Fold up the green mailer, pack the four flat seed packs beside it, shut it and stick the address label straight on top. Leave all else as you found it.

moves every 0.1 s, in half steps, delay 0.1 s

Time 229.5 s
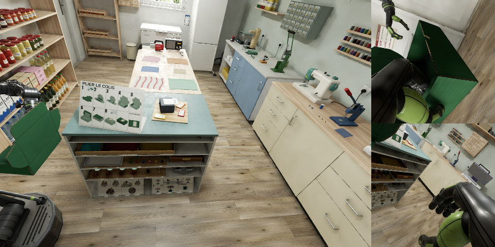C538 R351669298532591528569458559047t515516625i521577625m504578625r488578621l472580609e261673248 L328677418548587486507513599003t516472624i521454624m504453624r487451622l472395601e253657487

B524445501
B522449501
B519456500
B515464500
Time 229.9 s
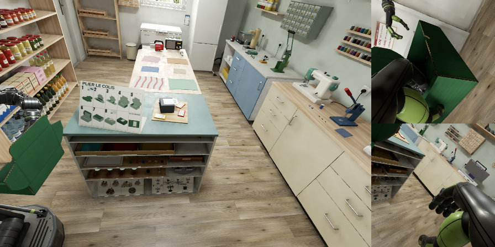C538 R365669278531591528569458559047t515516625i521577625m504578625r488578621l472580609e272673232 L341677398548587486506512599003t516472624i521454624m504453624r487451622l472395601e264657471

L494498505 B511474500
B507483501
B504493500
B504499500
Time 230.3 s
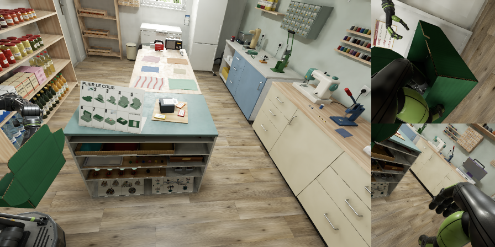C538 R372669267531591528569458559047t515516625i521577625m504578625r488578621l472580609e280673220 L348677387548587486506512599003t516472624i521454624m504453624r487451622l472395601e271657460

B510501500
B518500501
L506500498500500500500m502512492 B526500500
B533500500
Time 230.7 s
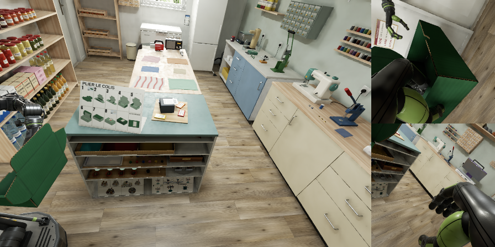C538 R377668269532591528569458559047t515516625i521577625m504578625r488578621l472580609e287673222 L352677389548586486506513599003t516472624i521454624m504453624r487451622l472395601e278657461

B540500500
B546500501
B551500501
L503500503 B554500501
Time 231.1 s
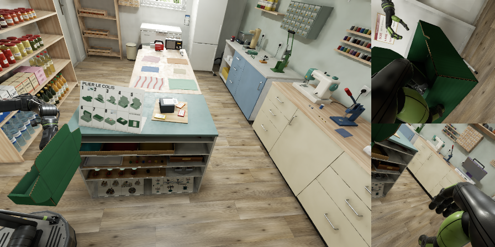C538 R393669271532591528569458559047t515516625i521577625m504578625r488578621l472580609e301673225 L368677391548587486506512599003t516472624i521454624m504453624r487451622l472395601e292657463

B558500501
B560500500
B562500500
B563500501
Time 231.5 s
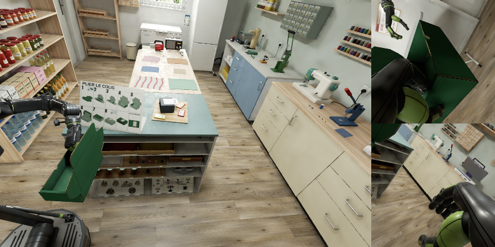C538 R421669277532591528569458559047t515516625i521577625m504578625r488578621l472580609e333673231 L397677397548587486506512599003t516472624i521454624m504453624r487451622l472395601e323657470

B561500501
B560500501
B557500501
B554500501
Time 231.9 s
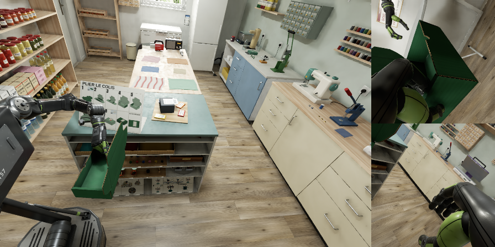C538 R449669283531591528569458559047t515516625i521577625m504578625r488578621l472580609e359673236 L424678403548587486505512599003t516472624i521454624m504453624r487451622l472395601e349657475

B549500500
B544500500
B538500500
B531500501
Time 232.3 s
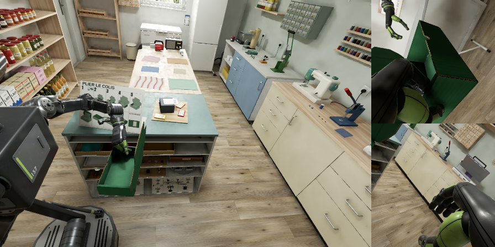C538 R469669287531591528569458560047t515516625i521577625m504578625r488578621l472580609e379673240 L444678407548587486505512599003t516472624i521454624m504453624r487451622l472395601e368657479

B524500500
B516500500
B508500500
hold
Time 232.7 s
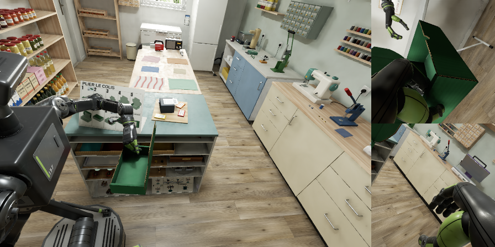C538 R479669289531591528569458560047t515516625i521577625m504578625r488578621l472580609e386673241 L454678409548587487505512599003t516472624i521454624m504453624r487451622l472395601e376657480

B501500500
B502500500
B503500500
B504500500
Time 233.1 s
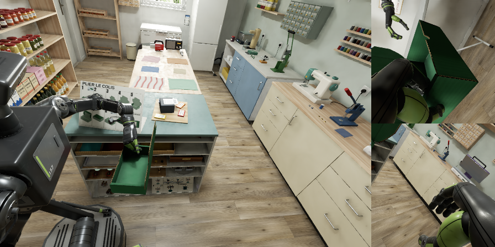C538 R478669289531591528568458560047t515516625i521577625m504578625r488578621l472580609e387673241 L453677409548587487505512599003t516472624i521454624m504453624r487451622l472395601e377657480

B505500500
B506500500
B507500500
B508500500
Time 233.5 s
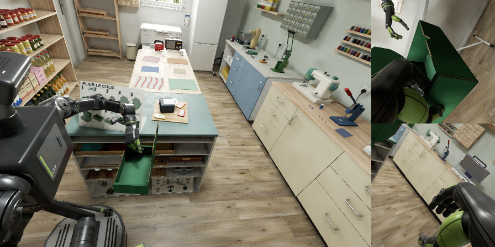C538 R481669289531591528568458560047t515516625i521577625m504578625r488578621l472580609e390673242 L456677409548587487505512599003t516472624i521454624m504453624r487451622l472395601e379657481

B508500500
B508500500
B509500500
B510500500
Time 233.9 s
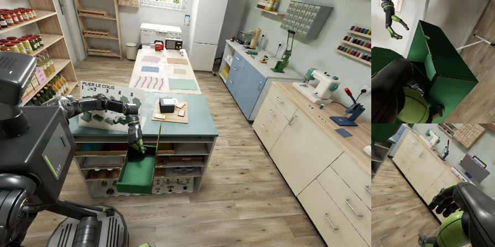C538 R484669290531591528568458560047t515516625i521577625m504578625r488578621l472580609e392673242 L459677410548587487505512599003t516472624i521454624m504453624r487451622l472395601e382657481

B510500501
L500498500 B510500501
B511500500
B511500500
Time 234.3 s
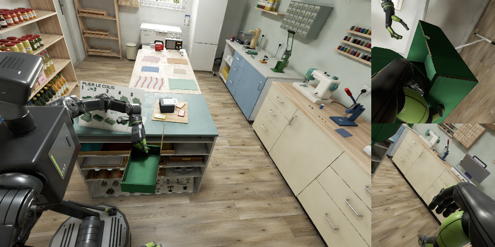C538 R489669291531591528568458560047t515516625i521577625m504578625r488578621l472580609e398673244 L464677411548587487505512599003t516472624i521454624m504453624r487451622l472395601e387657482

B510500500
B510500500
B510500500
B510500500
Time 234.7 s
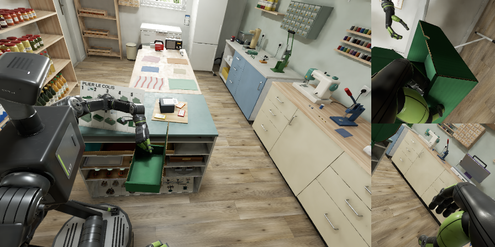C538 R494669292531591528568458560047t515516625i521577625m504578625r488578621l472580609e403673244 L469677412548587487505512599003t516472624i521454624m504453624r487451622l472395601e392657483

B510500500
B509500500
Lt503471489m502513491r500501500 B508500500
B507500500
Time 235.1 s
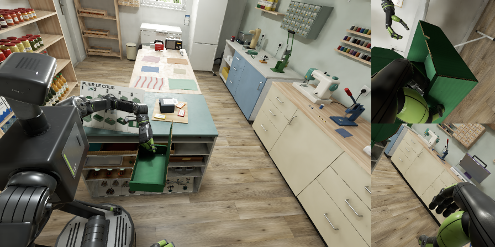C538 R498669293531591528568458560047t515516625i521577625m504578625r488578621l472580609e406673245 L473677413548587487505512599003t516472624i521454624m504453624r487451622l472395601e396657484

B507500500
B506500500
B505500500
B504500500
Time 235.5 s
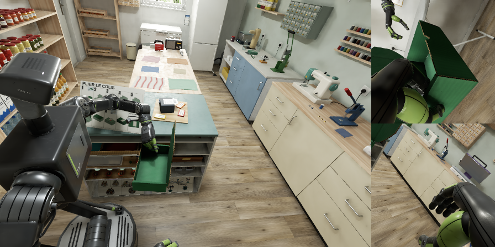C538 R500669294531591528568458560047t515516625i521577625m504578625r488578621l472580609e409673246 L475677413548587487505512599003t516472624i521454624m504453624r487451622l472395601e398657484

B503500500
hold
hold
B501500500
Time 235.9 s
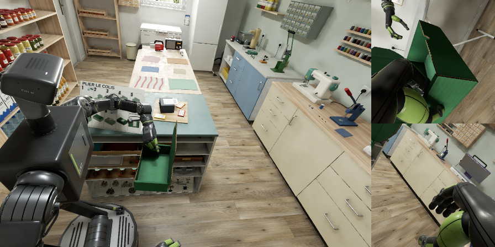C538 R502669294531591528568458560047t515516625i521577625m504578625r488578621l472580609e410673246 L477677414548587487505512599003t516472624i521454624m504453624r487451622l472395601e399657485

hold
B501500500
B502500500
B503500500
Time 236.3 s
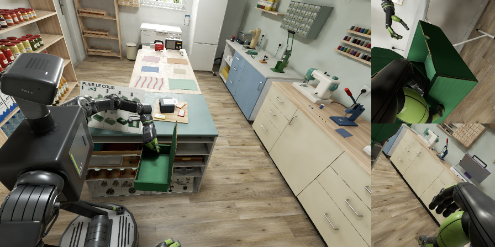C538 R502669294531591528568458560047t515516625i521577625m504578625r488578621l472580609e410673246 L477677414548587487505512599003t516472624i521454624m504453624r487451622l472395601e400657485

B503500500
B503500500
B504500500
B505500500
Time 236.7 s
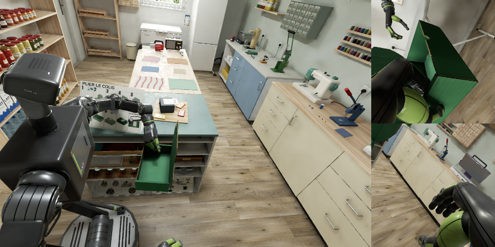C538 R503669294531591528568458560047t515516625i521577625m504578625r488578621l472580609e412673246 L478677414548587487505512599003t516472624i521454624m504453624r487451622l472395601e401657485

B505500500
B505500500
B505500500
B505500501
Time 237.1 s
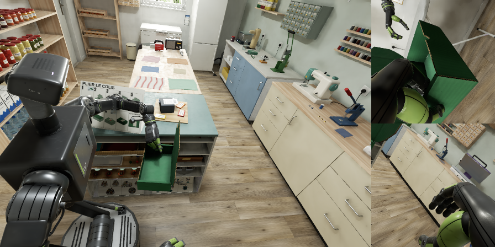C538 R506669295531591528568458560047t515516625i521577625m504578625r488578621l472580609e414673247 L480677414548587487505512599003t516472624i521454624m504453624r487451622l472395601e403657486

B505500501
B505500500
B505500499
B505500500
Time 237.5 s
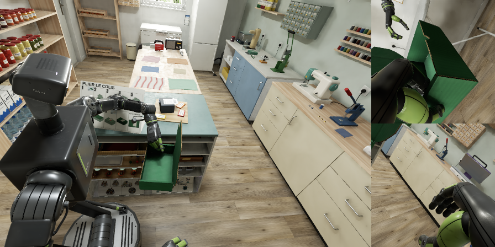C538 R508669295531591528568458560047t515516625i521577625m504578625r488578621l472580609e416673247 L483677415548587487505512599003t516472624i521454624m504453624r487451622l472395601e405657486

B505500500
B504500500
B503500500
Li498521489r501502499 B503500500
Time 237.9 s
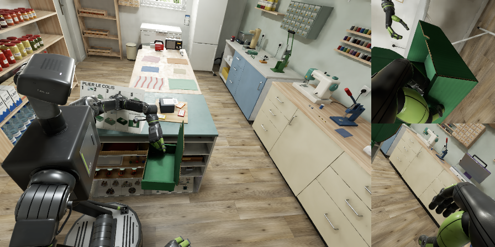C538 R510669296531591528568458560047t515516625i521577625m504578625r488578621l472580609e418673248 L485677415548587487505512599003t516472624i521454624m504453624r487451622l472395601e407657486

B503500500
hold
Li498520489r500501500 B501500500
hold
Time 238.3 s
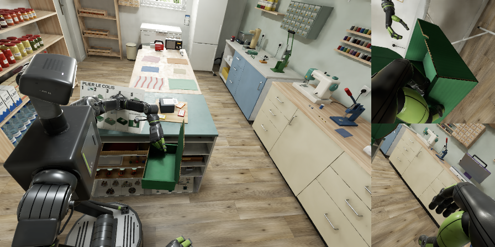C538 R511669296531591528568458560047t515516625i521577625m504578625r488578621l472580609e419673248 L485677415548587487505512599003t516472624i520454624m504453624r488452622l472395601e408657487

hold
hold
B502499500
B509494499
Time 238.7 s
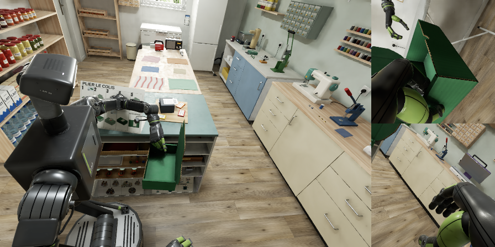C538 R511669296531591528568458560047t515516625i521577625m504578625r488578621l472580609e419673248 L486677415548587487505512599003t516472624i521454624m504453624r488452622l472395601e408657486

B519486498
B529477497
B538471496
B545466495
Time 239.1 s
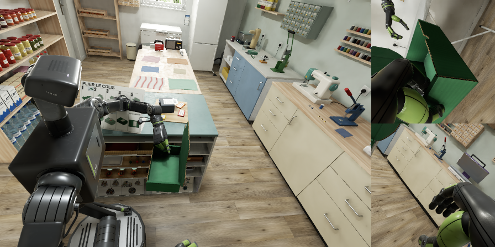C538 R520668290532591527569458559047t515516625i521577625m504578625r488578621l472580609e432673241 L496677410548586486506513599003t516472624i521454624m504453624r488452622l472395601e423658480

B548464495
B547465495
B544467495
B538471496
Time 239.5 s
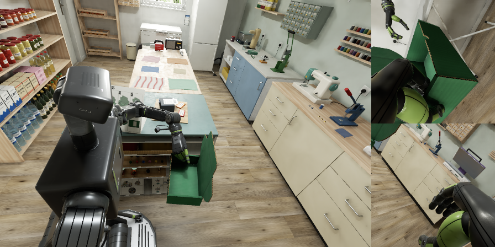C538 R544669276532591527570458558047t515516625i521577625m504578625r488578621l472580609e453673229 L521677397548587486507512599003t516472624i521454624m504453624r488452622l472395601e448657468

B530477497
B521485498
B510493499
B507498501
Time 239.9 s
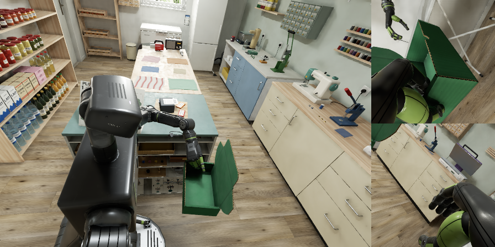C538 R557669268532591527570458558047t515516625i521577625m504578625r488578621l472580609e463673224 L535677389547587485508512599003t516472624i521454624m504453624r488452622l472395601e459657463

B516500505
B529500510
B541499514
B549498516
